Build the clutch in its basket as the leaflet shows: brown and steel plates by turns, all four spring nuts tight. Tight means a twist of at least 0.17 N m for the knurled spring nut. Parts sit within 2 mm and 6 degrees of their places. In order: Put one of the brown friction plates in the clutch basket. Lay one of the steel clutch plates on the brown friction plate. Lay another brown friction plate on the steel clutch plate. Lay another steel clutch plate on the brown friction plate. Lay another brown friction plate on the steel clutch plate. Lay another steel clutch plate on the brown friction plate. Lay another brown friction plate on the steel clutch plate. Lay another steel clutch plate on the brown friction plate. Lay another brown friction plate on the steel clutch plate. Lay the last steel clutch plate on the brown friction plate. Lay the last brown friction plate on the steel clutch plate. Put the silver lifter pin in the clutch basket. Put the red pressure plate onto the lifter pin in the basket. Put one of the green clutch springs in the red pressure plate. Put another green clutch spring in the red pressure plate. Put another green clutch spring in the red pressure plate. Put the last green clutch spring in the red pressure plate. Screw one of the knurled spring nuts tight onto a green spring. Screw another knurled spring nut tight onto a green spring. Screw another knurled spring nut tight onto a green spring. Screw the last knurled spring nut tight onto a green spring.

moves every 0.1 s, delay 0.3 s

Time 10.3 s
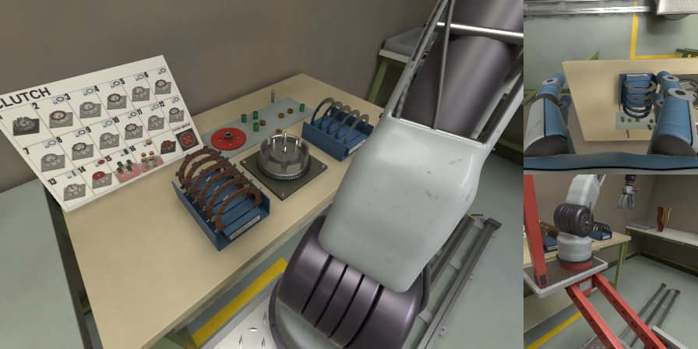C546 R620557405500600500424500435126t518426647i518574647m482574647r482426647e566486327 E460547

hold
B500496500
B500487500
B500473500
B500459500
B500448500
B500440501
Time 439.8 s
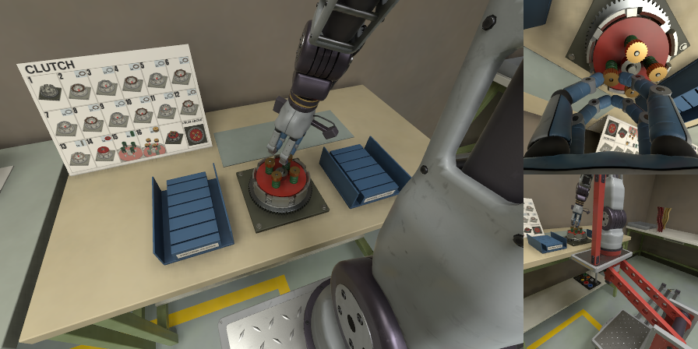C549 R518599357483598514438500421018t519484647i518518647m482506643r482494643e541468285 E481549

R504501501500540500500
R504501500500540500500t500515494i500480492m500492496r500508496
R504501499500541500500
R504501499500541500500
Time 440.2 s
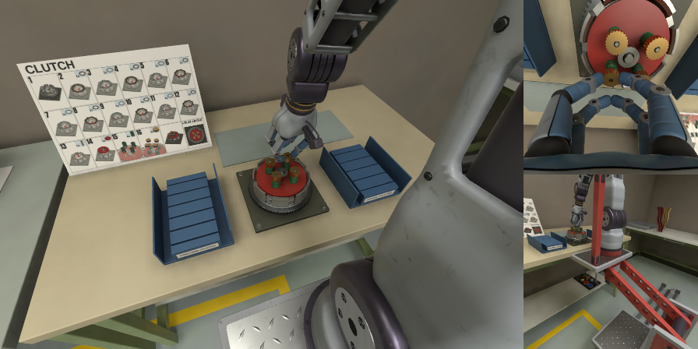C549 R520599358492598521406499467018t519484647i518518647m482506643r482494643e540467284 E481549

R504501499500543500500
R505501498500546500500
R505501497500550500500
R505501496500554500500
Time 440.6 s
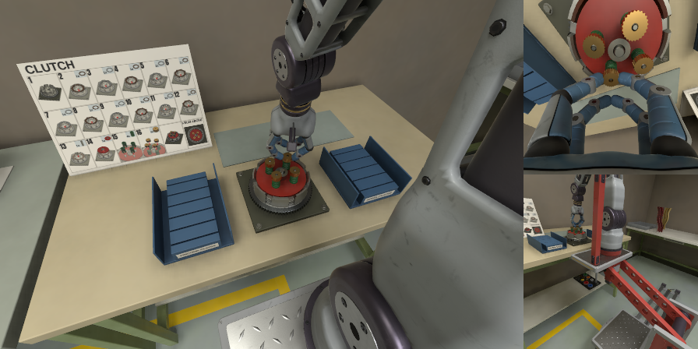C549 R522599358503598522401500515018t518484647i518518647m482506643r482494643e539468284 E481549

R504501495500559500500
R503501494500563500500
R502501493500564499500
R500501492500564499500
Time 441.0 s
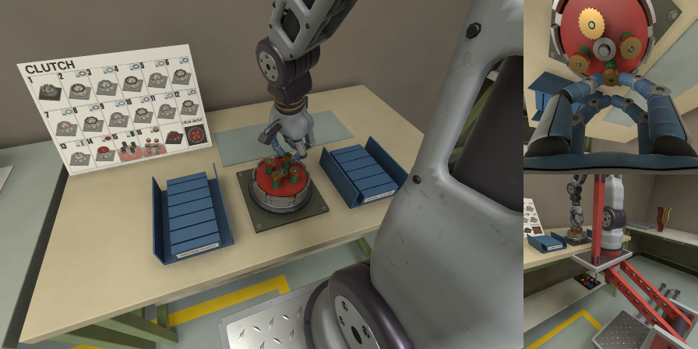C549 R525599357517598514439499580018t518484647i518518647m482506643r482494643e536469288 E481549

R498501493500564500500
R497501493500564500500
R496501494499564500500
R495501495499564500500
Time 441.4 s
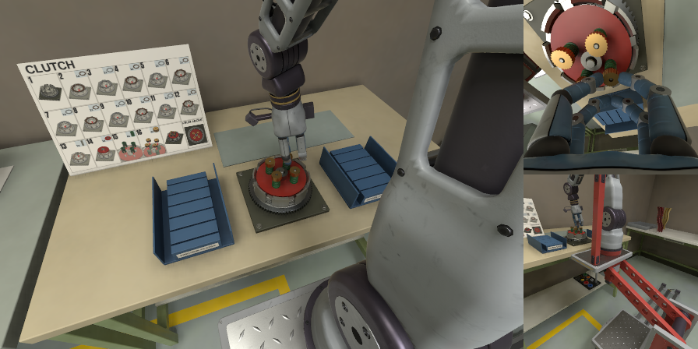C549 R525599354522598498512499599018t518484647i518518647m482506643r482494643e535470293 E481549

R495501496500564500500
R494501498500563500500
R493500500500563500500
R494500501499564500500
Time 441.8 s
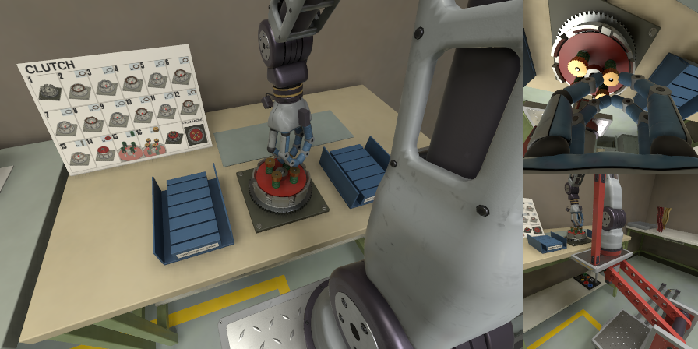C549 R523599351510598480590500544018t518484647i518518647m482506643r482494643e536471298 E481549

R494500503500564500500
R495501504500564500500
R496501504500563500500t500513494i500483494m500494497r500506497
R498501505500556500500t500506498i500492498m500497499r500503499
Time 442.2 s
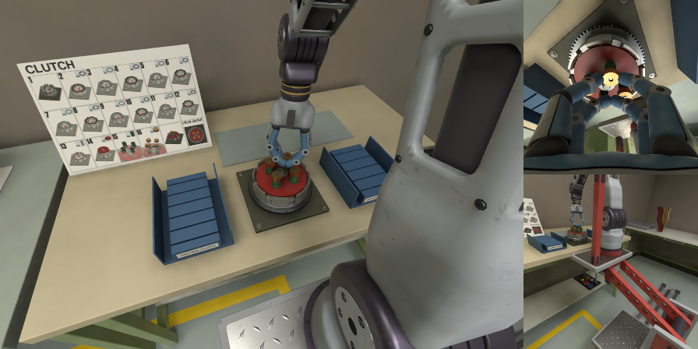C549 R520599351493598479595500469018t518484647i518518646m482506643r482494643e538471298 E481549

R499500504500546500500t501500500i500500501m500500501r500500501
R499498501500520500500t501500500i500501500m500501500r500499500
R500496498500489500500t500500499i500501500
R502496496500462500500t500500499i500501499m500501499r500499499
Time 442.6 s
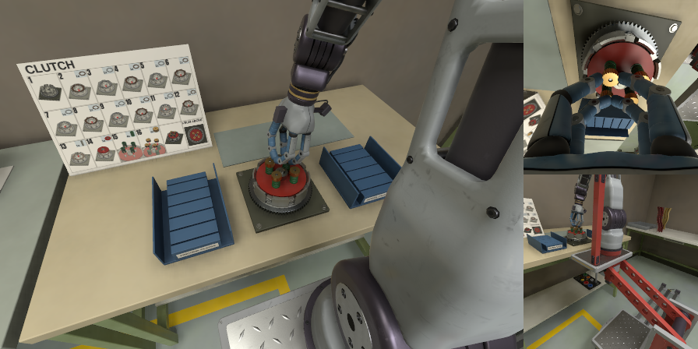C549 R518599353480598491540500408019t518483647i518517646m482506643r482494643e541470294 E481549

R504496495500446500500t499499500i500502500m500502500r500498500
R505498495500439500500t500497500i500504500m500503500r500497500
R505499496500437500500i500503500m500503500r500497500
R506500497500437500500t500499500i500501500m500506501r500494501
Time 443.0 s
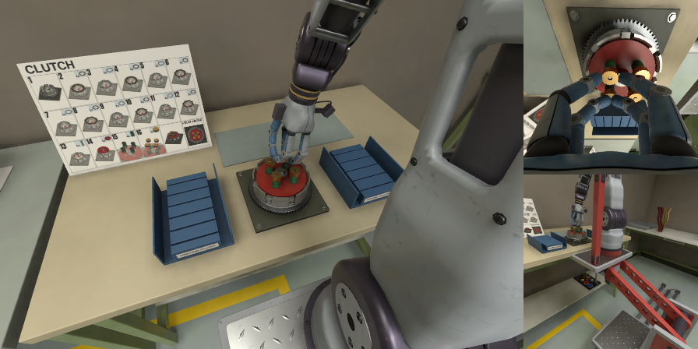C549 R518597352481598489552500415023t519480647i518519647m482508643r482492643e540470294 E481549

R506500498499437500500m500508502r500492502
R507500500500437500500t500501500i500499500m500508503r500492503
R507500502500437500500r500494503
R506500503500437500500m500504502r500496502
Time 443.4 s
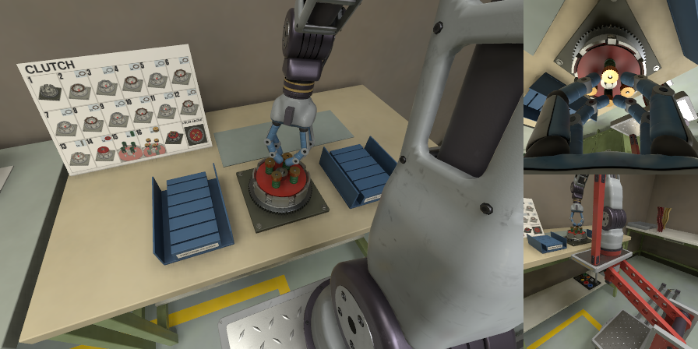C549 R521597350497598479599500485028t518478647i518522647m482512643r482488644e538471297 E481549

R505500504500437500500
R504499505500437500500
R503499506500437500500m500501500r500499500
R502500507500437500500
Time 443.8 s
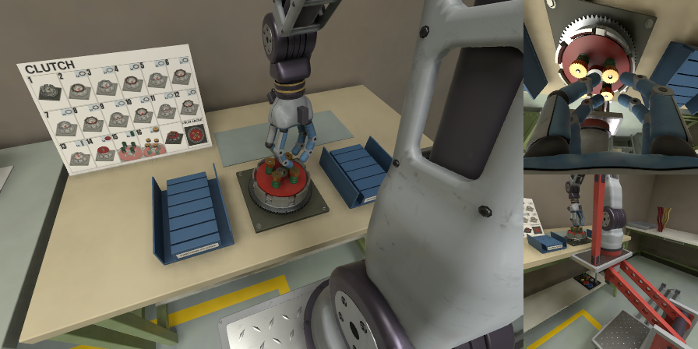C549 R524597351515598484574500567026t518479647i518521647m482519646r482481647e535471296 E481549

R500500507501437500500
R499500507501438500500
R497500506500438500500
R496500506500441500500
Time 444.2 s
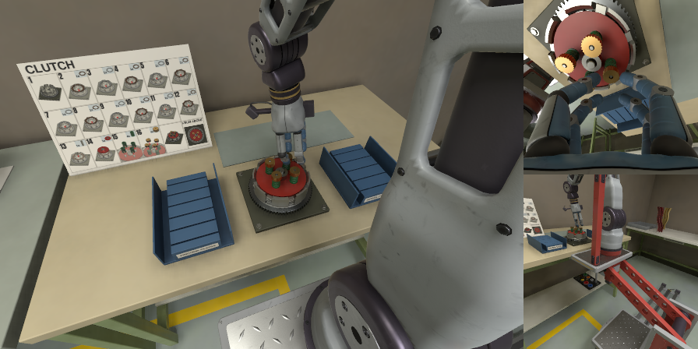C549 R525597355522598501495500600026t518479647i518521647m482520647r482480647e536469290 E481549

R495500504500445500500
R496500503500449500500
R496500502500454500500
R495500501500457500500
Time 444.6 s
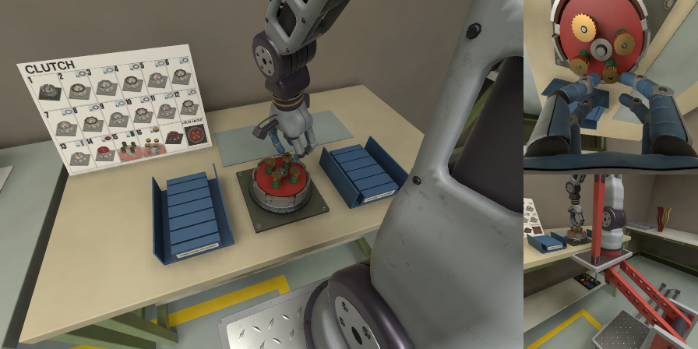C549 R524597358514598517422500563026t518479647i518521647m482521647r482480647e538468284 E481549

R495500501500459500500
R495500500500459500500
R496500499500459500500
R496500498500459500500
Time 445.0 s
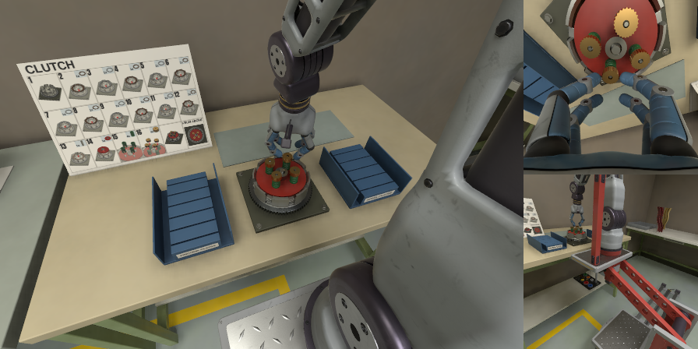C549 R521597358501598522400500505026t518479647i518521647m482521647r482480647e540467282 E481549

R496501498500458500500
R496502498500457500500
R496502497500457500500t500503500i500498500m500498500r500502500
R497502496500458500500t500506500i500495500m500495500r500505500
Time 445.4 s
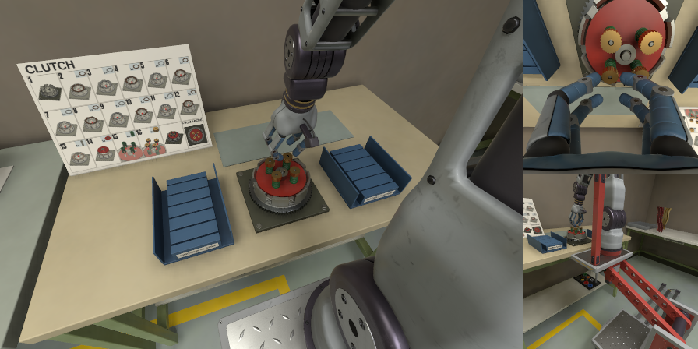C549 R519597358489598519413500451026t518479647i518521647m482521647r482480647e541467283 E481549

R498502496500463500500t500506500i500495500r500505500
R499502498500477501500t500501499i500495500m500495500r500505500
R499501499t500509496i500488496m500490496r500511496
Rt500521490i500472486m500475487r500525487
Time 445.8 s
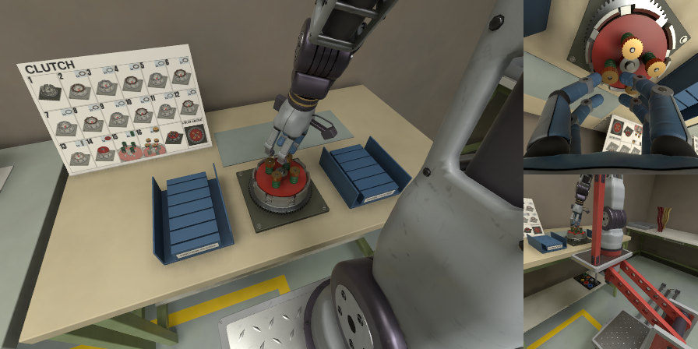C549 R518598356481598510455500411022t518481648i518519647m482518647r482482647e541468287 E481549

Rt500529485i500463478m500467479r500533479
Rt500526487i500466481m500477486r500523486
R501500501500509499500t500526488i500467482m500480489r500521488
R502500502500524499500t500525489r500520489
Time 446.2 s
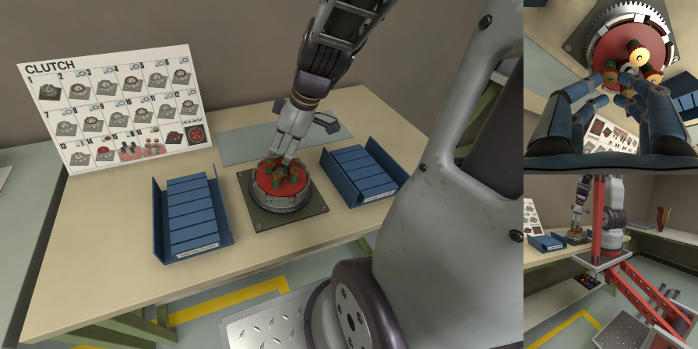C549 R517598356479597507467499406018t519483646i518517646m482506642r482495642e541468288 E481549

R502500503500535500500
R503500503500540500500t500524489i500468483m500481490r500519489
R504500503500542500500t500523489i500469484m500482490r500518490
R504500503500542500500t500522490i500471485m500484491r500516491
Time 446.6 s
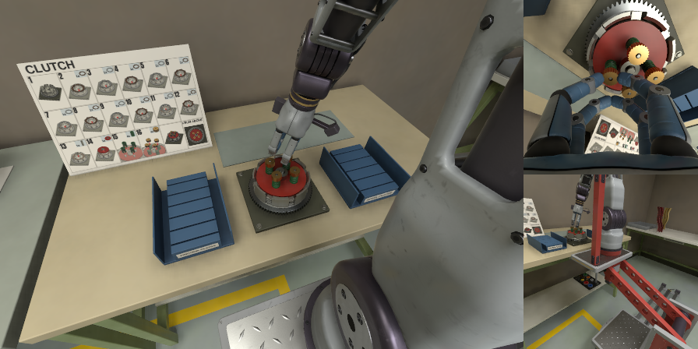C549 R518598357481598511449500414017t518483646i518517646m482505642r482495642e541468286 E481549

R504500502500541500500t500520491i500472487m500485493r500515493
R505500501500540500500i500473487m500486493r500514493
R505500501500540500500t500519492i500474488m500487494r500513493
R505500500500540500500i500475488r500513493
